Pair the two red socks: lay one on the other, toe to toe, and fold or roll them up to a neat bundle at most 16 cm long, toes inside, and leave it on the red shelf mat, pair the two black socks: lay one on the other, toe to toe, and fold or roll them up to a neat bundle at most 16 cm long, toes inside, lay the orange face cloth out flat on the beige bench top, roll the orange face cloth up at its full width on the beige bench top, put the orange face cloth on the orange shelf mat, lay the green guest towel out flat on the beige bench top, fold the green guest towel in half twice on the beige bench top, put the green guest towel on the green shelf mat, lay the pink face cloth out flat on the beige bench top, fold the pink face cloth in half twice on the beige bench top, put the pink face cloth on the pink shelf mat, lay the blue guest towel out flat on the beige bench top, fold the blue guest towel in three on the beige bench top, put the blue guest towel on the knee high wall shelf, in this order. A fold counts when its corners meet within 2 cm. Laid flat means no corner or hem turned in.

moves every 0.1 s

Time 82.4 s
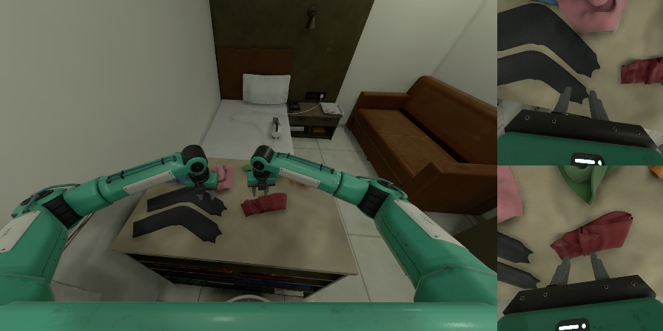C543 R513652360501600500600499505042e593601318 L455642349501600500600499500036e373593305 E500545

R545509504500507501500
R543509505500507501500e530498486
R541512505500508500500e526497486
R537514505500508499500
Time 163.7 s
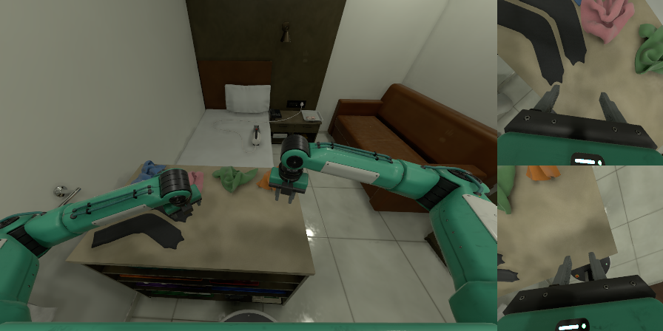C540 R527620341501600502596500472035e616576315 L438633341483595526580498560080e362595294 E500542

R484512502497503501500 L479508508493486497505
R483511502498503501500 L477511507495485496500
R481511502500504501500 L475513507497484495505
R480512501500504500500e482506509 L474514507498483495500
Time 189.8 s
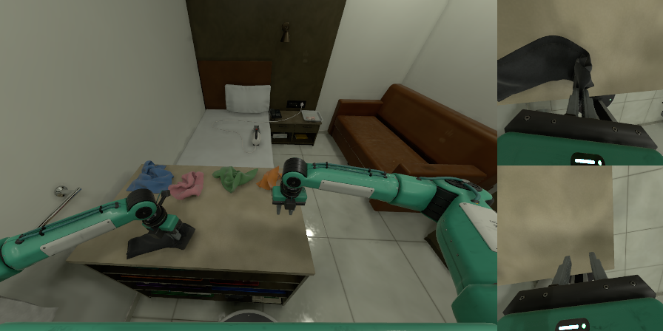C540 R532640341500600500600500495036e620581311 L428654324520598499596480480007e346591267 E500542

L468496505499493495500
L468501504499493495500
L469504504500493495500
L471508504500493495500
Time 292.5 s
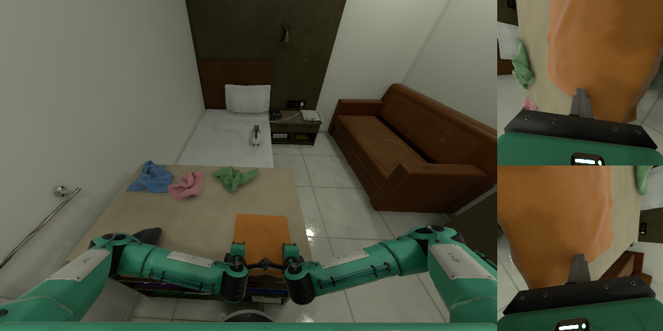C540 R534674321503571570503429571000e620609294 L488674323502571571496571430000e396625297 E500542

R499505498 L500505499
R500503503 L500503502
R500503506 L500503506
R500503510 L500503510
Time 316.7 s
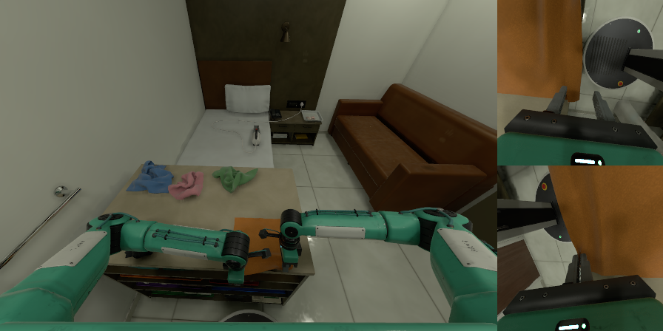C540 R531676303499594466504534594004e620600302 L488672298499600498495498400052e396615308 E500542

L500503498516500499500
L499504500516500499500
L499505500516500499500
L500505501516500500500
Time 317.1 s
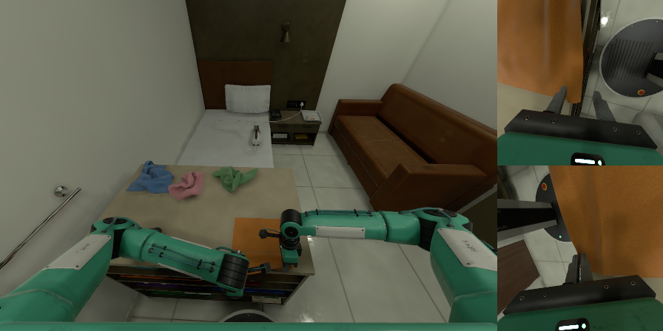C540 R531676303499594466504534594004e620600302 L488674298501598522495522403052e397617306 E500542

L500504501516500500500
L500504500516500499500
L500504500517500499500
L499504500517500499500e508506499
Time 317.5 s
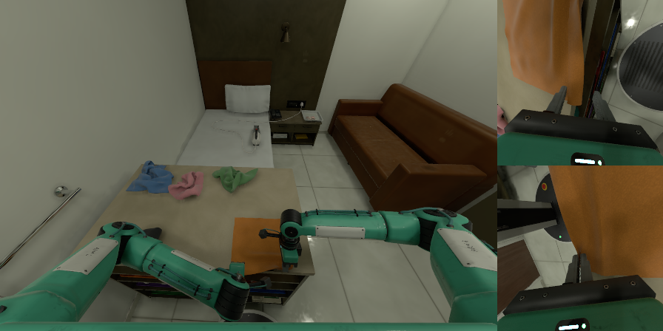C540 R531676303499594466504534594004e620600302 L488676299501589545496545411052e400621304 E500542

L499504501516500499500
L500504501516500500500
L500504500515500500490
L500503501509500500500
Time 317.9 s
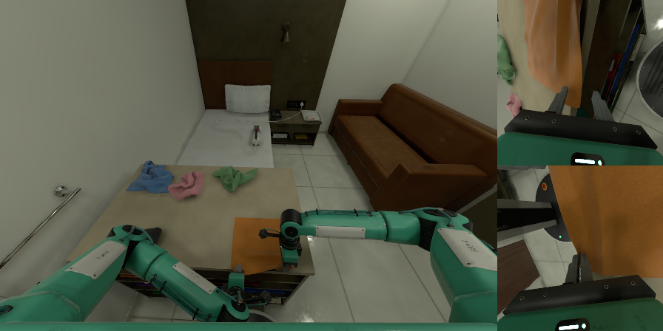C540 R531675303499594466504534594004e620600302 L488678299502575566496566425042e404624303 E500542

L500503503503500500483
L500503504
L499502504500500500495
L499500503
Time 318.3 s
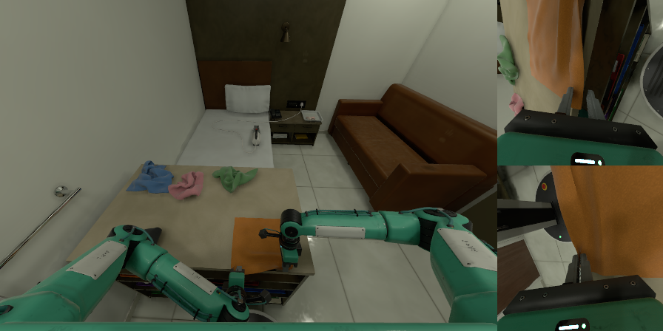C540 R531676303499594466504534594004e620600302 L488679301502574567496567426027e404624303 E500542

L499501502500500500494
L500500503
L499501502499500500491
L499500503
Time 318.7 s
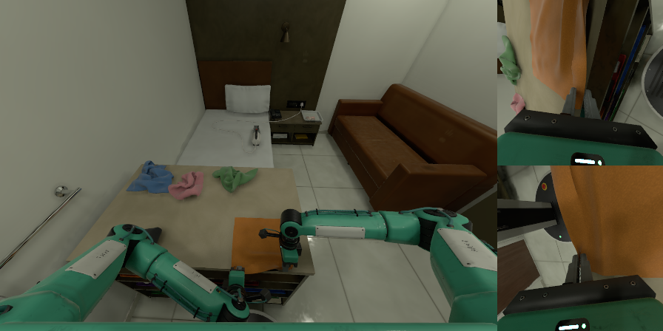C540 R531676303499594466504534594004e620600302 L488678302503574567496567426016e404624304 E500542

L499501502498500500500
L499501502494500500500
L499501500489500501500
L499501500486500501500
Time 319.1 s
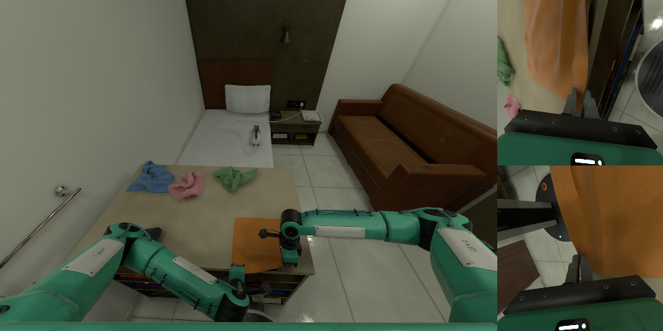C540 R531676303499594466504534594004e620600302 L488678303502580560496560420014e402622305 E500542

L499500500486500500500e492490506
L499500500486500500497e493489506
L499500500486500501496
hold
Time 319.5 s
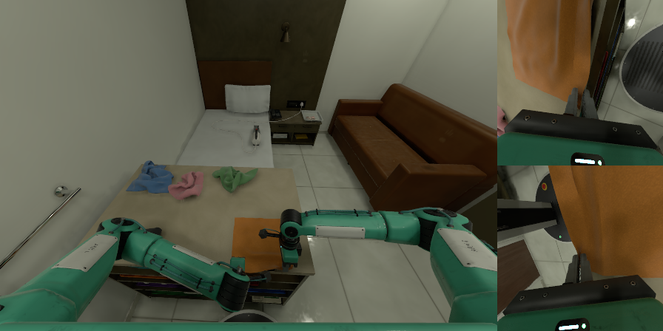C540 R531676303499594466504534594004e620600302 L488677303501589545496545411010e400619306 E500542

L500501498496500500503
hold
hold
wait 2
L499500499494500500497
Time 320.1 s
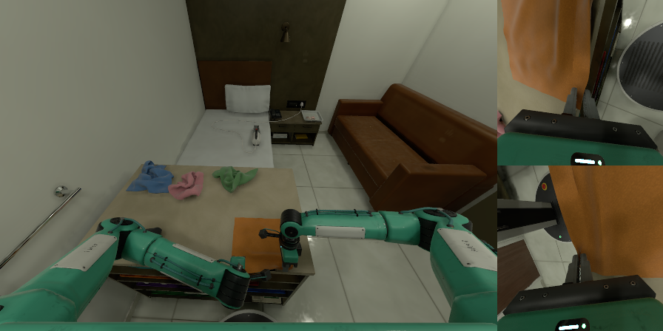C540 R531676303499594466504534594004e620600302 L488677303501591542496542409013e399618307 E500542

L499499499487500501500
L499500499484500501500
L499499500484500500497
L499498500486500500500
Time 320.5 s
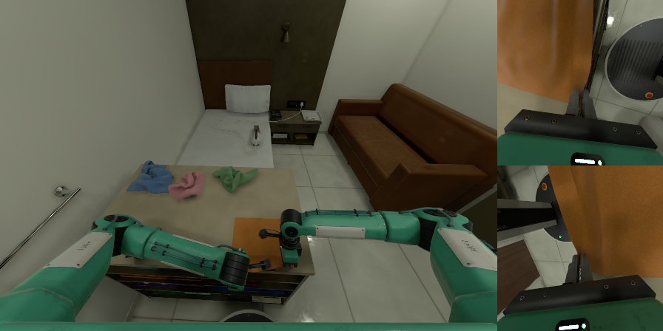C540 R531676303499594466504534594004e620600302 L488677303500597523495523403007e397616308 E500542

L500498500487500500500
L500497501488500500500
L500497502488500501497
L500498501486500501500
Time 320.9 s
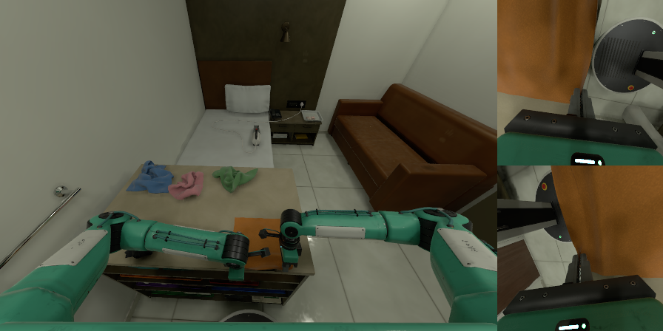C540 R531676303499594466504534594004e620600302 L488676304499600505495505400003e396613309 E500542

L500499500484500501504
L500499500483500500500
L500499500483500500495
L499498500483500501500e504496504
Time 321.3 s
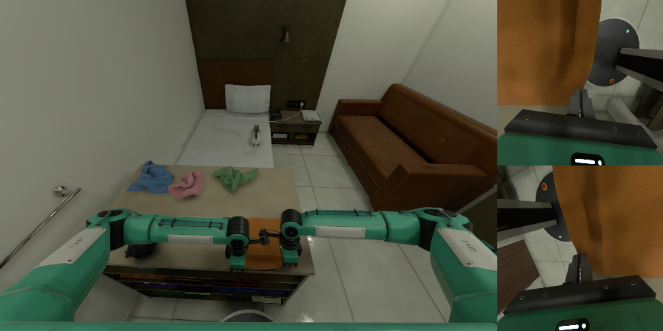C540 R531676303499594466504534594004e620600302 L488676304499599483495483402004e397613310 E500542

L500498500485500501500
L500498500491500500500
hold
hold
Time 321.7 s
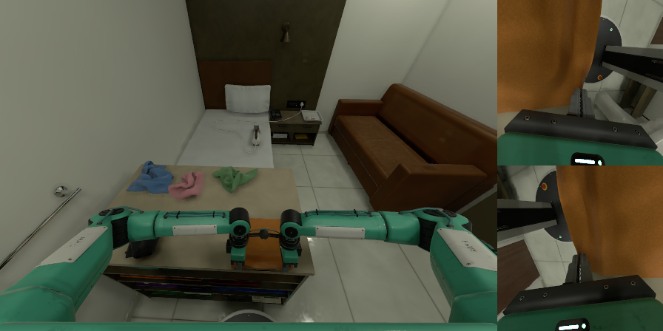C540 R531676302499594466504534594004e620600302 L488675304498594466495466406003e398612311 E500542

L499500500500500500500
hold
hold
hold
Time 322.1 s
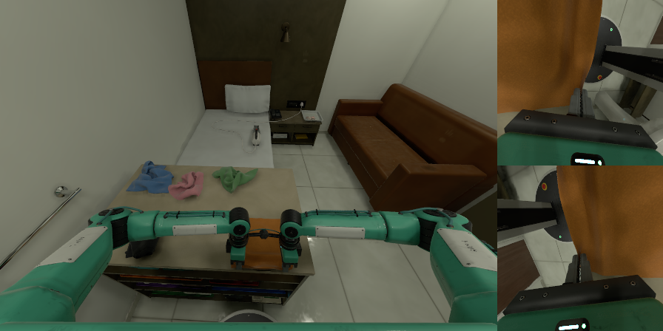C540 R531676302499594466504534594004e620600302 L488675304498594466495466406003e398612311 E500542

R500496501496500500500 L500496500496500500500
R500493502492500500500 L500493501492500501500
R500491503491500501500 L500492502491500501500
R500492503491500501500 L500493502490500500500
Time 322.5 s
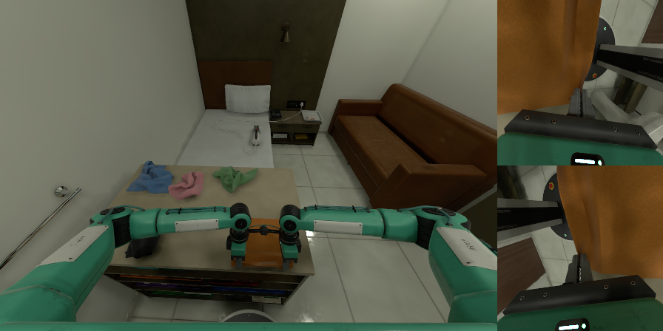C540 R531674303498590457504543590004e619600303 L488673305497590457496457410003e399612311 E500542

R500494504488500500500 L500494504488500500500
R499496506485500500500 L500496505485500500500
R500498507484500501500e487503509 L500498507484500501500
R500499506484500501500 L500499507484500501500
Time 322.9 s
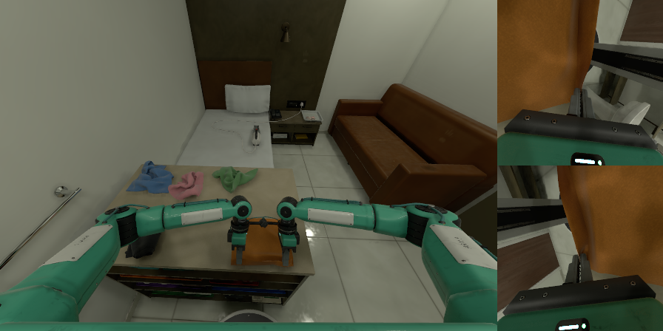C540 R531672306497580440503561580003e615601306 L488672308497580439496439421003e403613312 E500542

R500501504487500500500 L500501504487500500500
R499503502491500500500 L499503502491500500500
R499504501493500500500 L500504501492500501500
R500504501493500501500 L500505501493500501500
